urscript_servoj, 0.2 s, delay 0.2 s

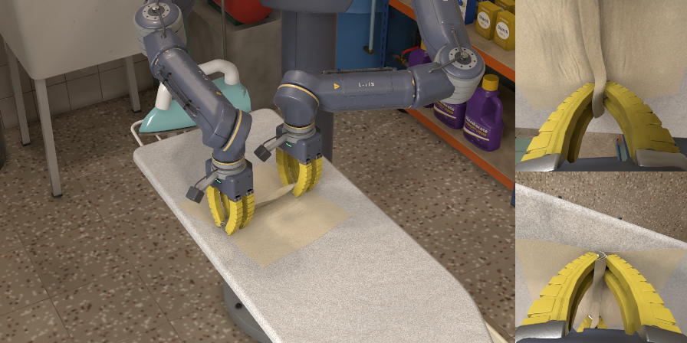R joints 77 5 -89 49 -129 98 -128, 740 -33 884, 0 0 -100, -61 -80 0, 6. L joints 66 23 -77 93 106 -115 68, 593 80 884, 1 0 -100, -60 -80 0, 2. Camera 2051 336 2015, -79 -19 -59, -22 98 -2
servoj([1.3512, 0.0910, -1.5576, 0.8503, -2.2535, 1.7054, -2.2401]) # right
rq_move(241) # right
servoj([1.1480, 0.4021, -1.3375, 1.6215, 1.8505, -2.0154, 1.1803]) # left
rq_move(249) # left

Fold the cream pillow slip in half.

servoj([1.3895, 0.1057, -1.5646, 0.8880, -2.2400, 1.7393, -2.2352]) # right
rq_move(238) # right
servoj([1.1981, 0.4097, -1.3509, 1.6456, 1.9116, -2.0348, 1.2147]) # left
rq_move(244) # left
